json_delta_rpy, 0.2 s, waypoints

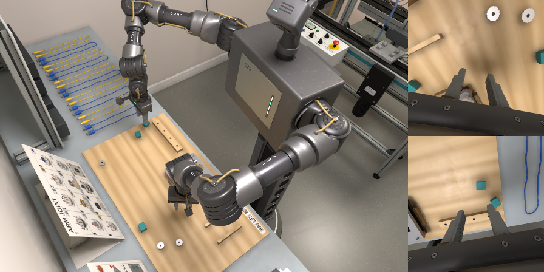R 420 -352 157, 0 0 -100, 14 -99 0, 42. L 443 85 93, 0 -1 -100, 87 -49 1, 39. Base. Camera 715 571 1250, -35 -51 -79, -87 49 7

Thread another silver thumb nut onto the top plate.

{"right": {"position": {"x": -0.2, "y": -0.2, "z": 0.0}, "rotation": {"roll": 0.0, "pitch": -0.1, "yaw": 0.0}}, "left": {"position": {"x": 19.4, "y": 29.3, "z": -0.1}, "rotation": {"roll": 0.3, "pitch": 0.4, "yaw": 9.0}}}
